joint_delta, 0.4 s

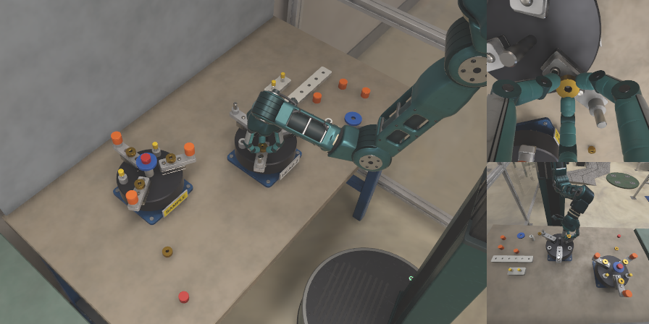R joints -13 14 97 -38 -96 -117, 481 22 136, 0 -1 -100, -51 86 -1, 21, tips 0 -19 152, 17 10 152, -16 9 151. Torso joints 810. Camera 120 824 1221, 28 -53 -80, -88 -48 1

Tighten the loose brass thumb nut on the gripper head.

R497509486486475539485t500525486i469480476m529483478
